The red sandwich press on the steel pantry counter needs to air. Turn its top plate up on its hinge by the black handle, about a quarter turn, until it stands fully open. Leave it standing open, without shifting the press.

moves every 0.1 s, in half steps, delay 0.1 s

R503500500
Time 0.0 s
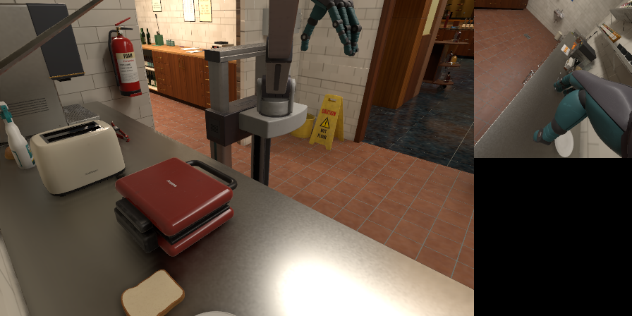C528 R550516408500600500571500430093t515490622i521603619m504605623r487605619l472601598e530481445

R497508503500504500500t500504500i500497501m500496500r500496500l500498501
R488522507498512501500t500507500i500494502m500493500r500493500l500495503
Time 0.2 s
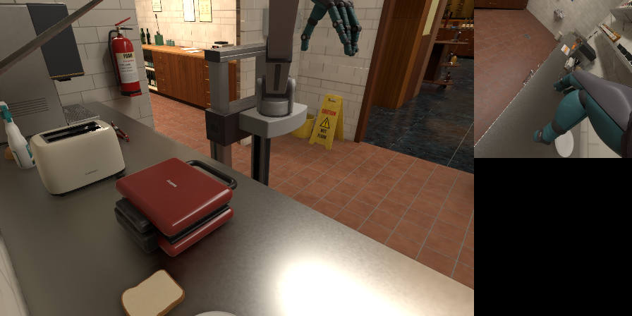C528 R550517408500600500571500430093t515490622i521603619m504605623r487605619l472601598e530481445

R477538513497520500500t500510500i500491503m500490500r500490500l500493504
R468552518497528500500t500511500i500490503m500489500r500490500l500494503
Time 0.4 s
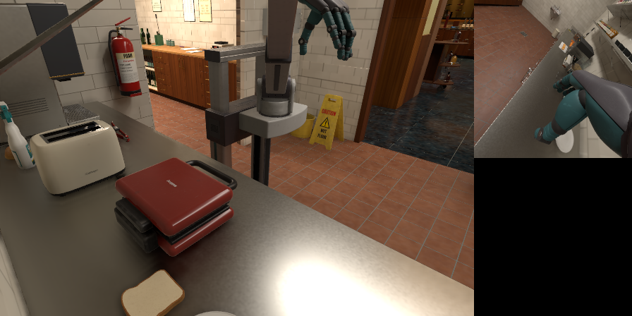C528 R548520409500600499567499426089t515495622i521599620m504600623r488600620l472598600e530483447

R464562522496532501500t500511500i500489502m500489500r500489500l501493503
R460566524496534501500t500511500i500489501m500489500r500489500l501492503
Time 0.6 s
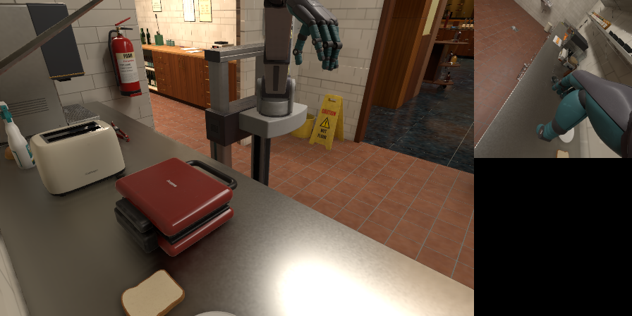C528 R543526411500600498558498418076t515502622i521593622m504593623r488594620l472594602e528489451

R459566523496534501500t500510500i500489501m500489500r500489500l501491503
R459566523494536502500t500507500i500489500m500489500r500489500l500490503
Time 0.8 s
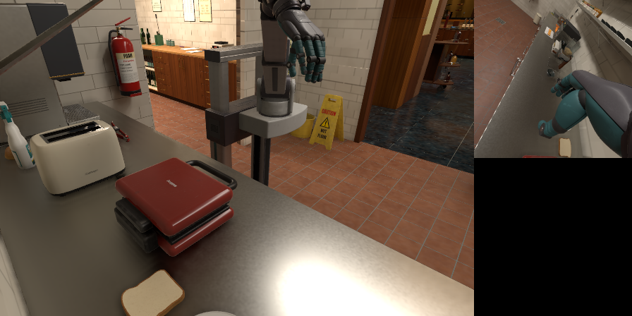C528 R539533414500600496547497412062t515509622i521585623m504586623r488586620l472589604e527496457

R459566525494536502500t500506500i500495500m500495500r500495500l500490502
R457566527496534501500t500505500i500498500m500495500r500496500l500496501
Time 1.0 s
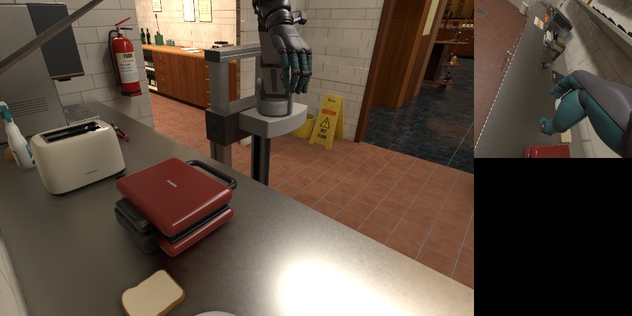C528 R534541416499600494534495406051t515513622i521579623m504580623r488580620l472583606e526503463

R458564524496534501500t500506500i500497500m500496500r500496500l500497501
R458564521496536501500t500500499i500495500m500497500l500498500
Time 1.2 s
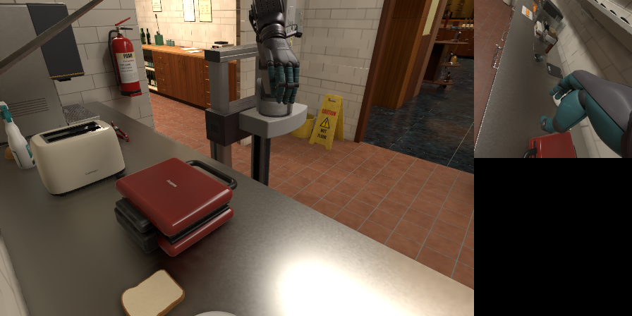C528 R529548419498600492522493403047t515516622i521579623m504578623r488578620l472580607e525511469

R458566521496536501500t501514496i499486498m500493498
R456568522496534501500t500498500i500499500m500499500l500499500
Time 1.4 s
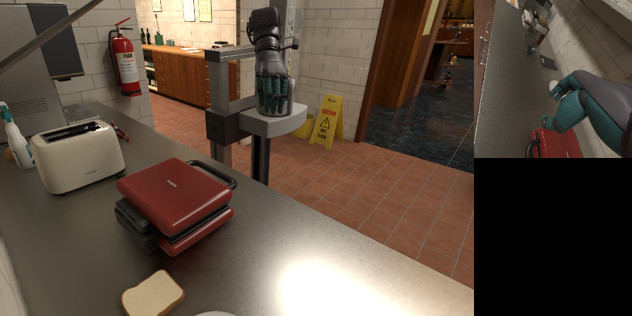C528 R524555422498600491508491401042t515518622i521575623m504576623r488576620l472578607e524518474

R456568522496534501500t500500501
R459566523497536503500l501498501
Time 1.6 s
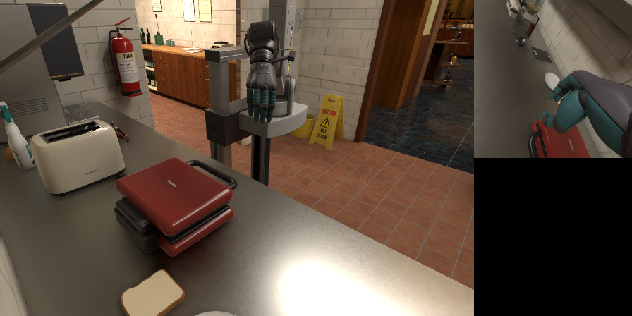C528 R518563424497599489495489401034t515522621i521571623m504573622r488575620l472577607e523525478

R461564521497536503500l501499500
R461562521496536501500m500501500l500501500
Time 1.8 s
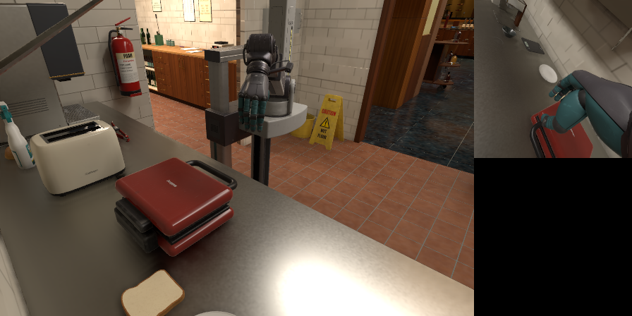C528 R514570427495599489481488403040t515520622i521574623m504574623r488575620l473577607e523532481

R461562521496536501500l500501500
R461564521496536501500
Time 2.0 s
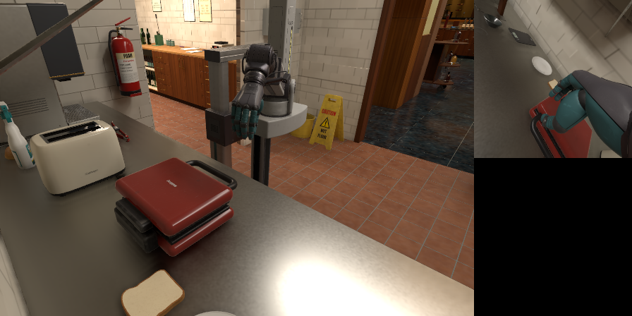C528 R509577429493599488468486406040t515520622i521575623m504575623r488575620l473577607e523538484

R461568521497534503500
R458568521497534503500
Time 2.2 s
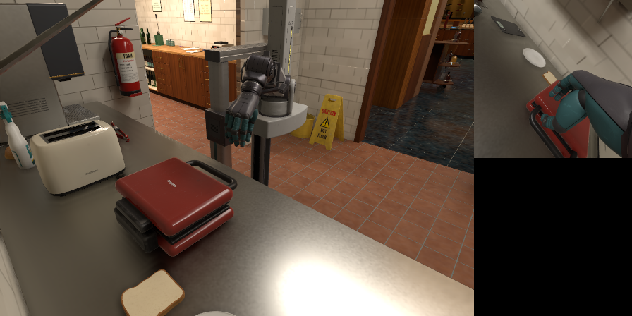C528 R504584432492599487456484412040t515520622i521575623m504575623r488575620l473577607e523545487

R459564520496534501500
R464558519496532501500
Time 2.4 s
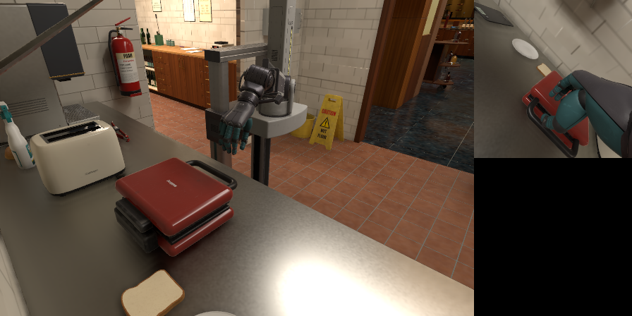C528 R499591434490599486445483418040t515520622i521575623m504575623r488575620l473577607e523552489

R471546515497526503500
R480532511498518501500
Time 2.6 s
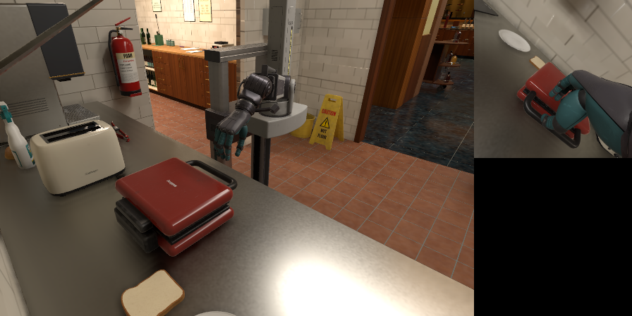C528 R495597436488598486436481425040t515520622i521575623m504575623r488575620l473577607e522558490

R489520506500512500500
hold
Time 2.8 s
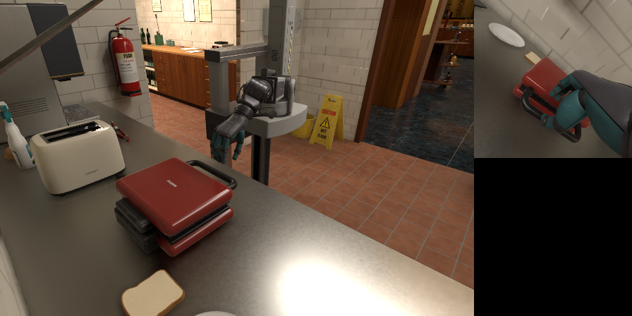C528 R493601437487598486432481429040t515520622i521575623m504575623r488575620l473577607e522561490

hold
hold
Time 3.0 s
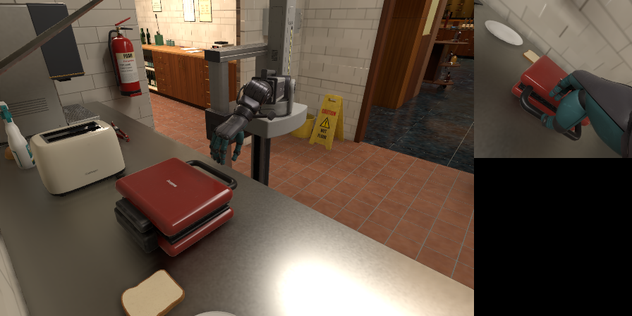C528 R493601438487598486431481430040t515520622i521575623m504575623r488575620l473577607e522562490

hold
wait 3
R498516501
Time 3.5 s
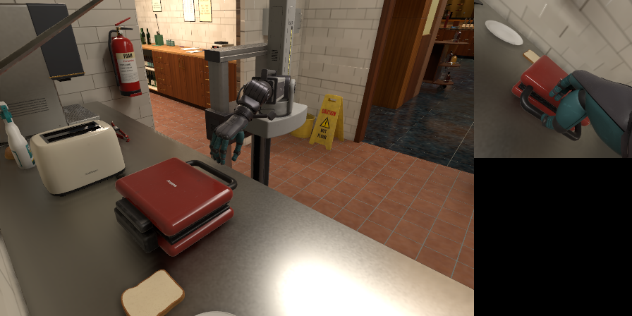C528 R493601438487598486431481430040t515520622i521575623m504575623r488575620l473577607e522562490

R494536502
R493552501
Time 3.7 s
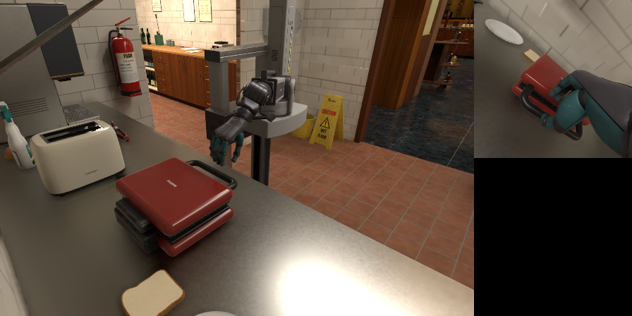C528 R492604438487598486431481430040t515520622i521575623m504575623r488575620l473577607e522563490

R493556498t500503500i500497500m500498500r500497500l500498500
R493552495t500506500i500494500m500495500r500494500l500495501
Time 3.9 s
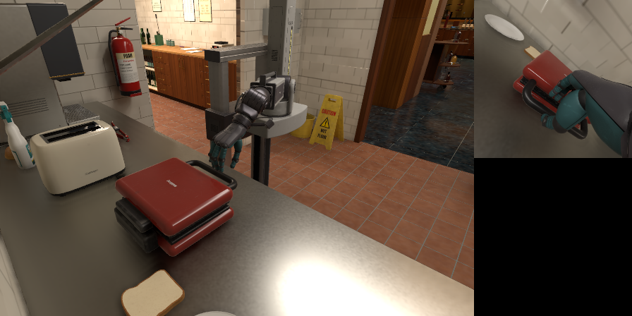C528 R491610438487598486431481430040t515520622i521575623m504575623r488575620l473577607e521567490

R496544495i500494500m500495500r500494500
R499532496t500505500i500494500m500495500r500494500l500495500
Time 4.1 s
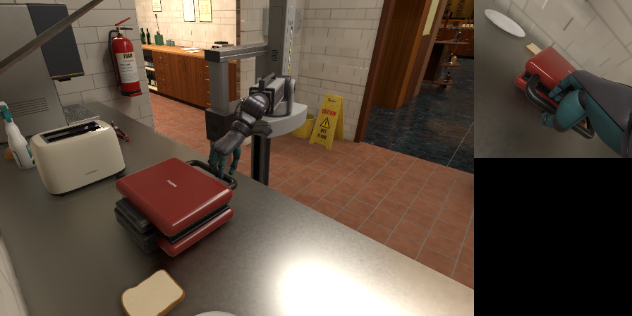C528 R490615437487598486431481430033t515523622i521571623m504572623r488571620l473574608e521572490

R500520497t500505500i500494500m500495500r500494500
R500512497t500505500i500494500m500495500r500494500l500497500
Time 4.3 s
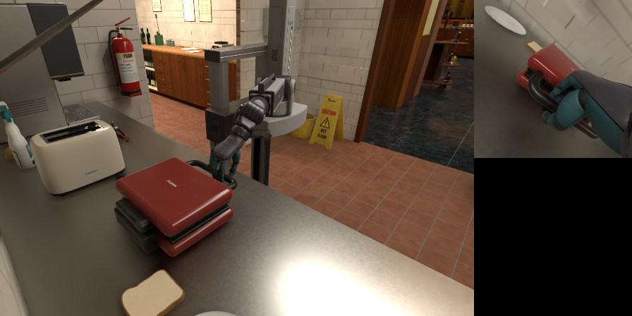C528 R490618437487598486431481430027t515526622i521567623m504569623r488568620l473571608e520575490

R502506499t500505500i500494499m500495500r500494500l500495500
R502504499t500505500i500499500m500495500r500494500l500494500
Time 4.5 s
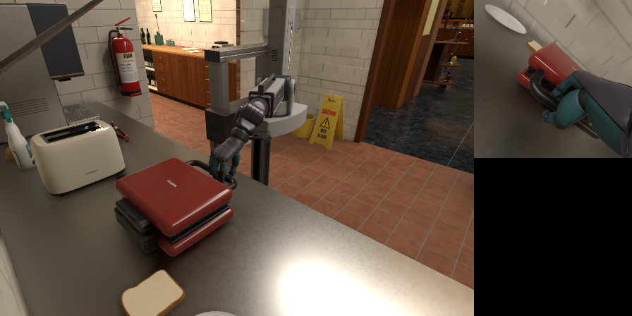C528 R490620437487598486431481430021t515529622i521564623m504566623r488564620l473570608e520576490

Rt500505500m500495500r500498499
R503500500t500505500m500495500l500495500
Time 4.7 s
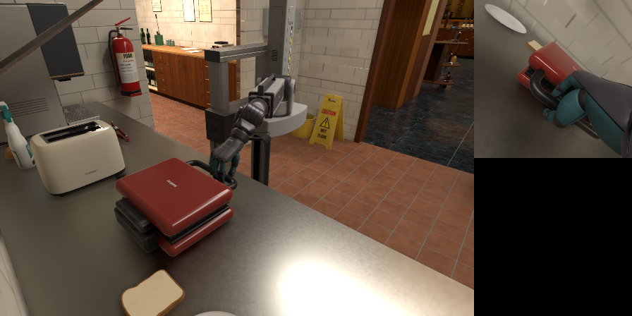C528 R490620437487598486431481430016t515532622i521564623m504563623r487562620l473565608e520577489

Rt500505500m500495500r500500499l500501500
Rt499505500m500495500l500501500
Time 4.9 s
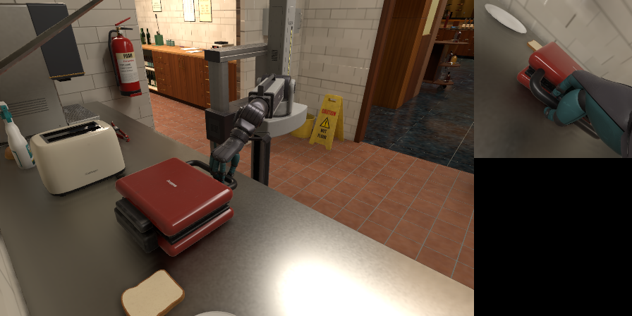C528 R490620437487598486431481430012t516535622i521565623m504560623r487562619l472565608e520577490

Rt500501499i500498499m500499499l500499500
R503496500t500505497i500495499m500498498l500499500
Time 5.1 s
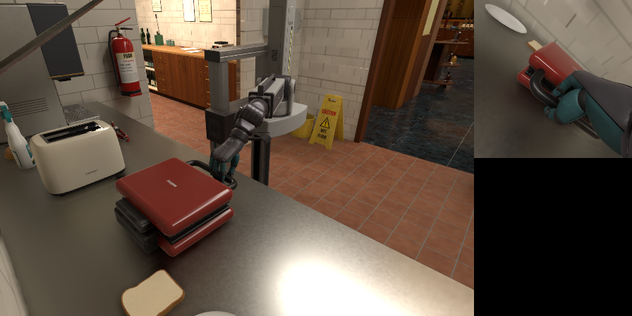C528 R490620437487598486431481430011t515536623i521565623m504559624r487563619l473566608e520577490

R502486499498500501500t501509496i500493499m500497498r500498499
R502470499498500504500t501512495i499493499m500495498l500498500
